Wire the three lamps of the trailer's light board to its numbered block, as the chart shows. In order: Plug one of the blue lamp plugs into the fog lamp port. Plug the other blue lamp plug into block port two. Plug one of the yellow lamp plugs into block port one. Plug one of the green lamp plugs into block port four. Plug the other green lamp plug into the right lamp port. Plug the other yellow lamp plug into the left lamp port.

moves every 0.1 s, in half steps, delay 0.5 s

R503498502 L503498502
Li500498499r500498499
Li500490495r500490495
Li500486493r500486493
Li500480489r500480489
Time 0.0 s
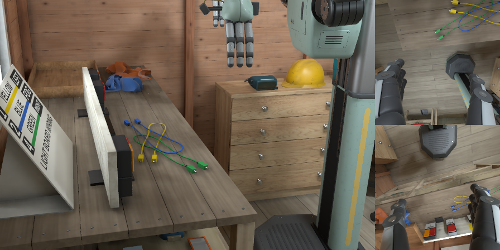C520 R530546665500600500507500400126t500425645i523574647m500574647r477574647e548472737 L533554537500600500493500600126t500576645i523426647m500426647r477426647e608458551

Li500485491r500485491
Li500487491r500487491
Li500491492r500491492
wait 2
B502502501
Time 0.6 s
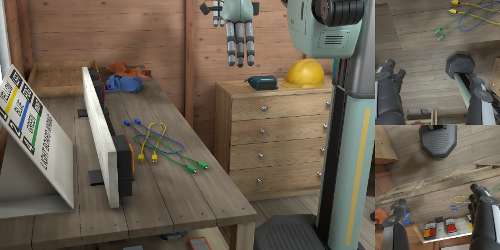C520 R531546665500600500507500400126t500425645i523574647m500574647r477574647e548472737 L533554537500600500493500600126t500576645i523407637m500426647r477407637e608458551

Li500499500r500499500 B505509505
Li500500501r500500501 B511518511
Li500500501r500500501 B516526517
B521534522
B525541525
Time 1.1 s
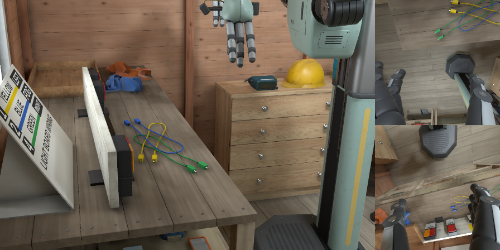C520 R530546665500600500507500400126t500425645i523574647m500574647r477574647e547472737 L533553537500600500493500600126t500576645i523398629m500426647r477398629e607458551

Li500499499r500499499 B530548529
B532552532
B533555534
B534557536
B535559537
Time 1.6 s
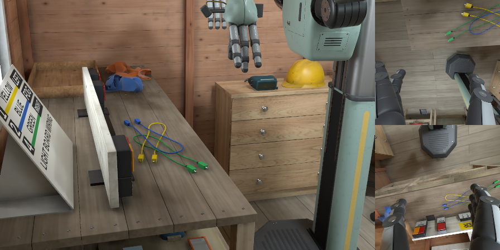C520 R522546643500600500514500401126t500425645i523574647m500574647r477574647e534472715 L533553515500600500486500599126t500576645i523399630m500426647r477399630e607458533

B534559536
R501500498 B532555534
B532553533
B528546529
B525540525
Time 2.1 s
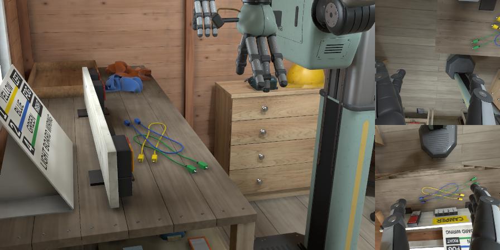C520 R511546596500600500526500404126t500425645i523574647m500574647r477574647e513472670 L538553471500600500474500596126t500576645i523399630m500426647r477399630e609458499

B521534521
B516526516
L501496506 B511518512
B506509506
hold
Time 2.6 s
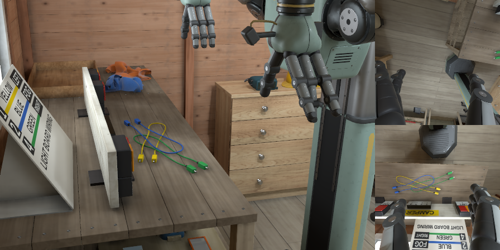C520 R506546554500600501537500407126t500425645i523574647m500574647r477574647e500472628 L548554432500600501463500593126t500576645i523399630m500426647r477399630e615458469

hold
hold
hold
hold
hold
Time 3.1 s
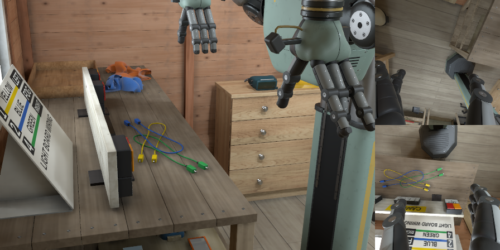C520 R505546540500600501541501409126t500425645i523574647m500574647r477574647e496472615 L551554421500600501459499591126t500576645i523399630m500426647r477399630e617458460

hold
hold
hold
hold
Ri500503499r500503499
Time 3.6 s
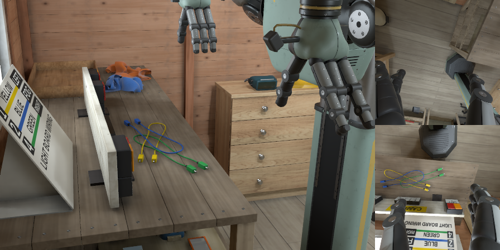C520 R505546541500600500541500409126t500425645i523574647m500574647r477574647e497472614 L551554421500600500459500591126t500576645i523399630m500426647r477399630e617458460

Ri500511495r500511495
Ri500517491r500517491
Ri500521487r500521487
Ri500517489r500517489
Ri500512492r500512492
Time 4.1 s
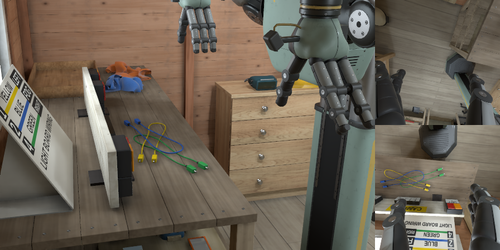C520 R505546541500600500541500409126t500425645i523574647m500574647r477574647e497472614 L551553421500600500459500591126t500576645i523399630m500426647r477399630e617458460

Ri500508494r500508494
hold
hold
R497502510t500504500m500496500
R491506521499502502500t500507500m500493500e501498518
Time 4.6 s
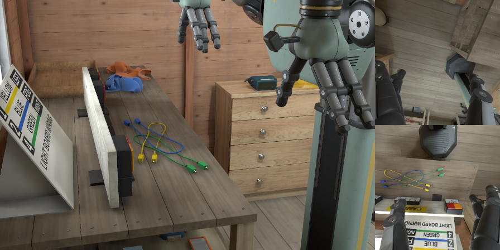C520 R505546541500600500541500409126t500424645i523599632m500574647r477599632e497472614 L551554421500600500459500591126t500576645i523399630m500426647r477399630e617458460

R485512534499506502500t500510500m500490500e504494534
R478518547499508502500t500511500m500490500e507494546
R473522556499510502500t500509500m500490500e510492554
R473524560499510504500t500508500m500489500e515488558
R473526563498512506500t500506499m500489499e521488557
R470526563498514506500t500506499m500489499e519494556
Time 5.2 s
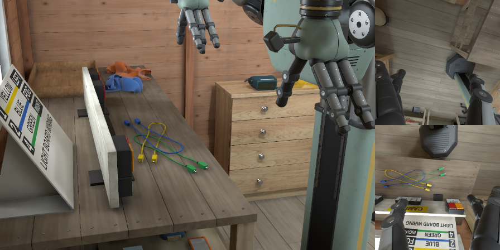C520 R503548544499600500539500408118t500431645i523603629m500566647r477603629e497471619 L551554421500600500459500591126t500576645i523399630m500426647r477399630e617458460

R470528563498518506500t500506500m500490500e507506555
R476530562498518506500t500507500m500489500e499518553
R476532562499518507500t500508500m500489501
R471532562499520507500t500509500m500488500
R471532559499522507500t500509500m500488500
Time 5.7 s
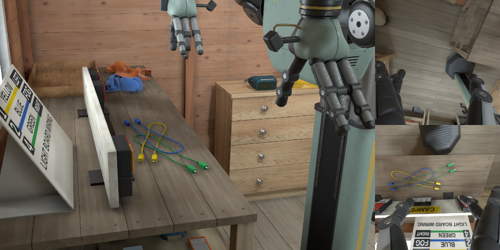C520 R495555560496600499529500404090t500442645i523603629m500550646r477603629e501469635 L551554421500600500459500591126t500576645i523399630m500426647r477399630e617458460

R475530557499522507500t500509500m500488500
R477530558501524508500t500509500m500488500e501522537
R474532558501526511500t500509500m500495500e502522532
R471534559501528511500t500510500m500495500e499526533
R474536558501526508500t500511500e499528530
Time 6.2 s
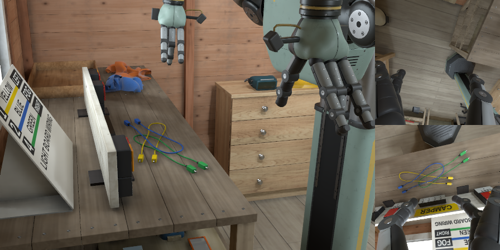C520 R487564576489599499510500401064t500452645i523603629m500534647r477603629e500475649 L551553421500600500459500591126t500576645i523399630m500426647r477399630e617458460

R476536555502526510500t500512500
R478534554502528510500
R477532551502528510500t500506498i500499501m500490497r500499501
R480530548504528511500t500502500i500500499m500499500r500500499
R482530545504528511500t500504500m500501500
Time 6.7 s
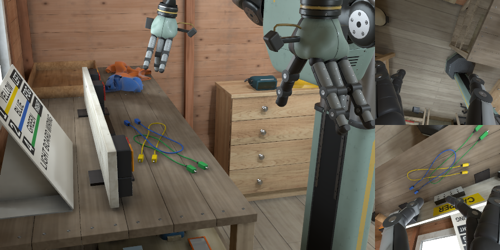C520 R479573591482598503486500401041t500465645i523603629m500523647r477603629e500483660 L551553421500600500459500591126t500576645i523399630m500426647r477399630e617458460

R483532540504526511500
R480534541505528509500i500504497r500504497e488512493
R480536541505528509500i500504496r500504496e488510490
R482536539505528509500
R483536537507528508500i500501499r500501499
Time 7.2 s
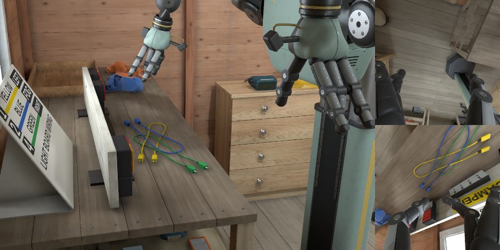C520 R472582605475596511460500408028t500474645i523600631m500519646r477600631e499490664 L551553422500600500459500591126t500576645i523399630m500426647r477399630e617458460

R484536536507526508500
R487540536507526508500
R487540533507528508500
R485540534508528506500
R484544533508528506500
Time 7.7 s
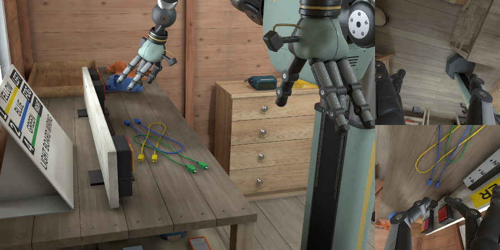C520 R466592615472593523438500422027t500476645i523603629m500521646r477603629e496493663 L551553422500600500459500591126t500576645i523399630m500426647r477399630e617458460

R487550533508526506500e475522467
R489554530508524506500e473526466
R490552525506520505500e477526471
R489550520503512502500e483532486
R492544514e488538498
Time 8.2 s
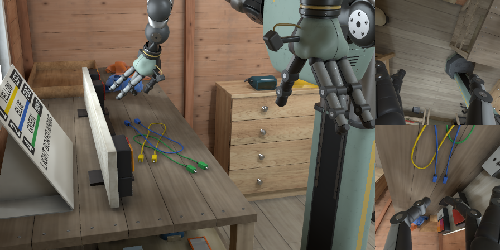C520 R461604625474589537419501441027t500476645i523603629m500521646r477603629e490499657 L551553422500600500459500591126t500576645i523399630m500426647r477399630e617458460

R497536510
R498526506
R499514504
hold
hold
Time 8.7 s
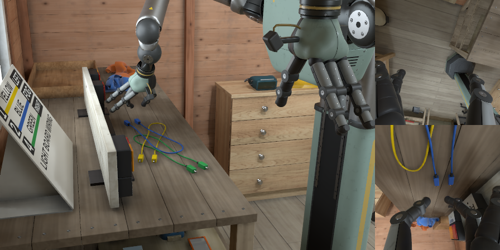C520 R458618631477587545412501453027t500476645i523603629m500522646r477603629e485507651 L551554421500600500459500591126t500576645i523399630m500426647r477399630e617458460

hold
hold
hold
R503498500
hold
hold
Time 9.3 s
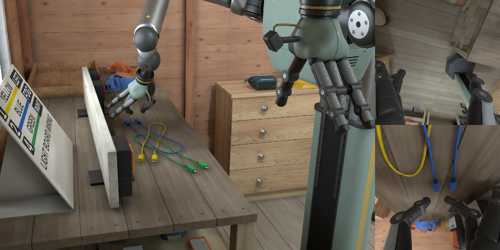C520 R458622632477587544412500453027t500476645i523603629m500522646r477603629e484510652 L551553422500600500459500591126t500576645i523399630m500426647r477399630e617458460

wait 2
R502502501
R502506501
R502510501
R500510503
R502510501
R503510502
R503510502
R504510501
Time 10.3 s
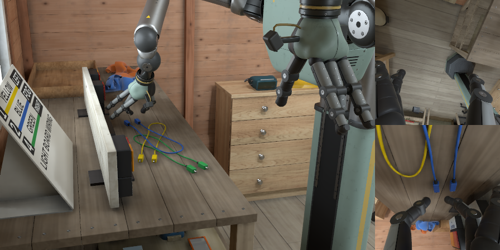C520 R458623632477587544412500453027t500476645i523603629m500522646r477603629e484511651 L551553422500600500459500591126t500576645i523399630m500426647r477399630e617458460

R503510500
R503510500
R504510501
R504510501
R502510501
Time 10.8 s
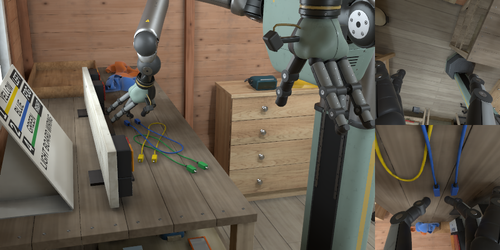C520 R458626632477587544412501453027t500476645i523603629m500522646r477603629e483512650 L551553422500600500459500591126t500576645i523399630m500426647r477399630e617458460

R502510501
R502510501e497518500
R502498501e500500500
R502496501m500503501
hold
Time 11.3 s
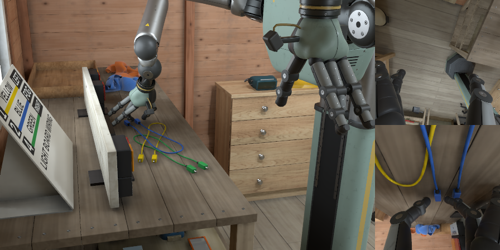C520 R458629632477587544412501453027t500476645i523603629m500522646r477603629e482514650 L551553422500600500459500591126t500576645i523399630m500426647r477399630e617458460

hold
hold
hold
Rt500501500
Rt500504500m500497500
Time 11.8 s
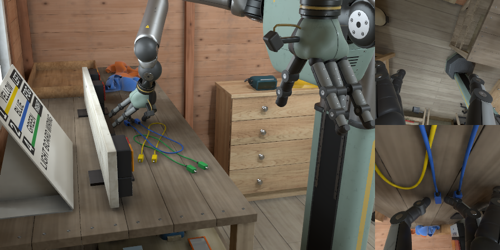C520 R458630632477587544412500453027t500477645i523603629m500521646r477603629e482515649 L551554422500600500459500591126t500576645i523399630m500426647r477399630e617458460

R500498500t500505500m500495500
hold
Rt500504498i500499501m500494498r500499501
Rt500511496i500495504m500485494r500495504
Rt500501500i500500499m500500501r500500499
Ri500501499m500503502r500501499
R502500501t500499501i500502498m500500501r500502498
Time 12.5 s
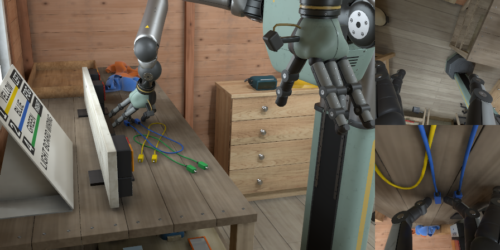C520 R458630632477587544412500453020t500480645i523603629m500518647r477603629e482515649 L551553422500600500459500591126t500576645i523399630m500426647r477399630e617458460

Rt500505499i500498502m500492497r500498502
R502502501t500499500i500501500m500501500r500501500
R503502500m500503501
R503502500m500504501
hold
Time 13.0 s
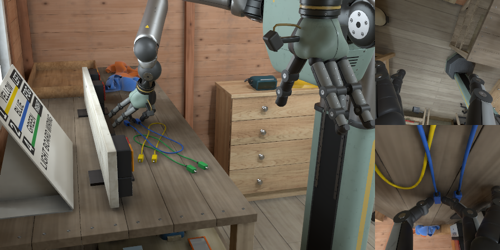C520 R458630632477587544412500453015t500483645i523602629m500515646r477602629e482515649 L551553422500600500459500591126t500576645i523399630m500426647r477399630e617458460

Rt500498501m500501500
Rt500502501m500496500
Rt500504501
R502500501499500502500m500495500
Rt500505500m500498500
Rt500506498i500499501m500492497r500499501
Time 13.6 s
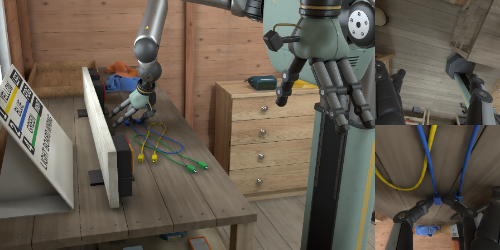C520 R458630631477587544412501453016t500483644i523603629m500516646r477603629e482515649 L551553422500600500459500591126t500576645i523399630m500426647r477399630e617458460

Rt500514494i500496504m500479490r500496504
Rt500521489i500494505m500468482r500494505
Rt500522488i500493506m500468481r500493506
Rt500522489i500492506m500467481r500492506
Ri500494504r500494504
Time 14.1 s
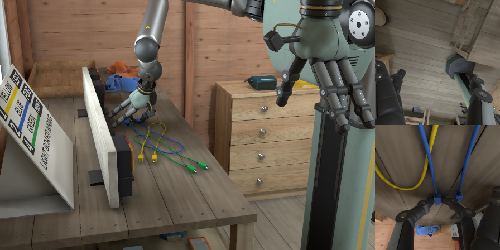C520 R459630631477587544412500453011t500485646i523603629m500514647r477603629e482515649 L551553422500600500459500591126t500576645i523399630m500426647r477399630e617458460

Ri500495503r500495503
Ri500494504r500494504
Ri500493504r500493504
R500494503
R500482503
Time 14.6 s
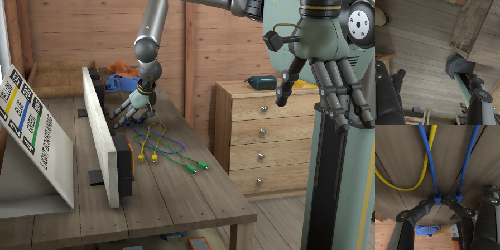C520 R458630631476587544412500453007t500487644i523592638m500512646r477590639e482515649 L551553422500600500459500591126t500576645i523399630m500426647r477399630e617458460

R499474504501494498500i500493504r500496502
R497472507500484500500t500515493i500493504m500475487r500496502
R497474510500474500500t500509496i500493503m500484493r500495502
R497478510500470500500i500496502
R494482511500468500500r500497501e524506547
R493484512502468501500i500499500e529520559
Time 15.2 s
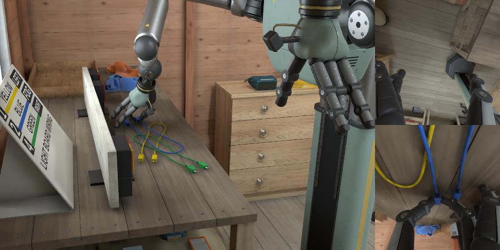C520 R458627632476587544413500452007t500487644i523585642m500512646r477583643e483513651 L551553422500600500459500591126t500576645i523399630m500426647r477399630e617458460

R493488512502468501500e534526563
R491490511500468500500e538528561
R491492511500468500500e544532563
R492492514500468500500e550534563
R492494514500468500500e555536562
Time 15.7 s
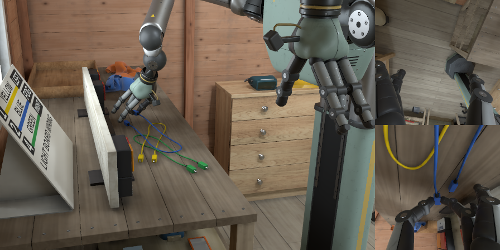C520 R456622634465587536429500430008t500486644i523578645m500512646r477578645e490513664 L551553422500600500459500591126t500576645i523399630m500426647r477399630e617458460

R490494512499468502500t500511496m500482492e558534559
R490496512502468501500t500510496m500484493e560536550
R490496510500468500500
R490498512500468500500
R487496513499466502500
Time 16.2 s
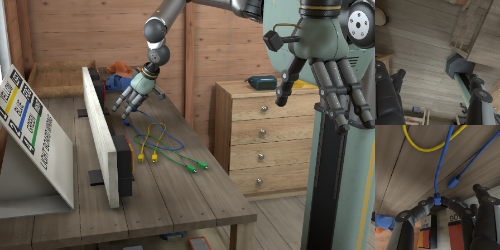C520 R453620637456587523453500412008t500486644i523577645m500512646r477577645e502522682 L551553422500600500459500591126t500576645i523399630m500426647r477399630e617459460

R487498513500466500500
R487500513500466500500t500512496m500482492
R487500510500468500500t500510496m500484493
R484500510499468502500
R481500508499468502500
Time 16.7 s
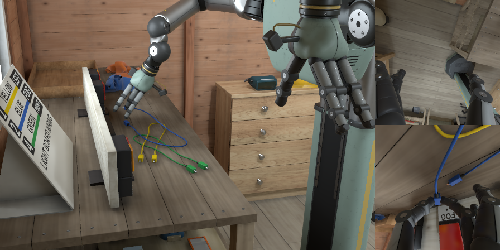C520 R449619640451587510481500402008t500486645i523577645m500512646r477577645e518530694 L551553422500600500459500591126t500576645i523399630m500426647r477399630e617458460

R481500508500470500500
R483500505500474500500
R485502503499480502500
R485502503499488502500
R484502500
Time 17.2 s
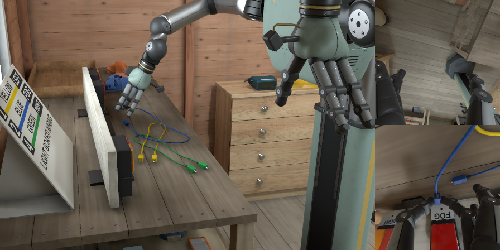C520 R444620642451587494512500401008t500486645i523577645m500512646r477577645e528533699 L551553422500600500459500591126t500576645i523399630m500426647r477399630e616458460

R487500497
hold
hold
hold
hold
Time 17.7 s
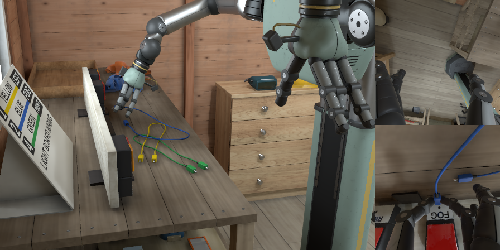C520 R439621643452587486527500404008t500486645i523577645m500512646r477577645e528532699 L551553422500600500459500591126t500576645i523399630m500426647r477399630e616458460

hold
R500500500
R498500499500498500500
R497500498
R493498497502498501500
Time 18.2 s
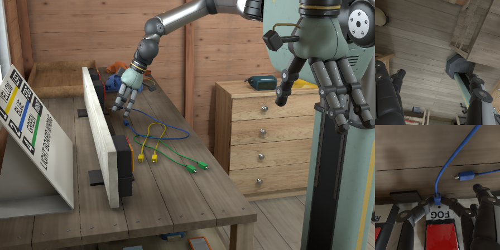C520 R439621643452587486527500404008t500486645i523577645m500512646r477577645e527532699 L551553422500600500459500591126t500576645i523399630m500426647r477399630e617458460

R491496495
R491496495499498502500
R491498498499496502500
R496498499
R497498498
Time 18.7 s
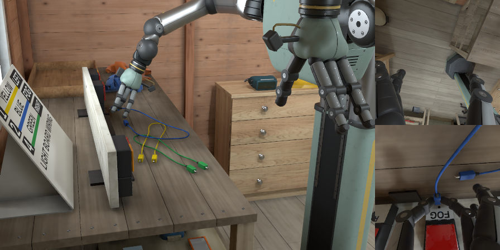C520 R437621642452586486528500404008t500486645i523577645m500512646r477577645e525532698 L551553422500600500459500591126t500576645i523399630m500426647r477399630e616458460

hold
hold
hold
hold
R501496498
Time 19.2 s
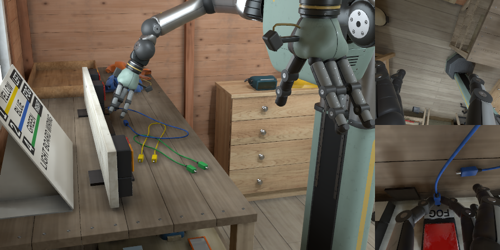C520 R435621641451586485530500405008t500486645i523577645m500512646r477577645e524531697 L551553422500600500459500591126t500576645i523399630m500426647r477399630e617458460

R500496497
hold
R498498499
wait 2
R500498500
hold
R500498500
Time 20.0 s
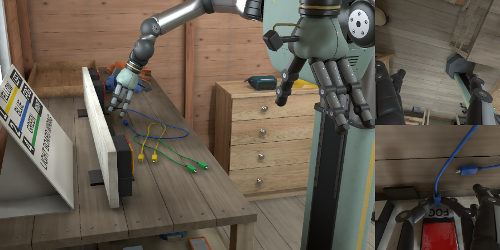C520 R434621641451586485530500405008t500486645i523577645m500512646r477577645e523531697 L551553422500600500459500591126t500576645i523399630m500426647r477399630e617458460

R500498500
R498498499
R498498499
R497498498t500511496m500483493
Rt500513495m500480491
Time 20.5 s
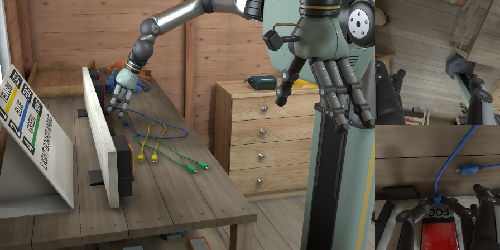C520 R434621641451586485530500405008t500486645i523577645m500512646r477577645e523531697 L551553422500600500459500591126t500576645i523399630m500426647r477399630e617458460

R497498498t500515493m500476488
Rt500517492m500473486
R497498498t500520490m500470483
Rt500521489m500467480
R497496498
R495496496
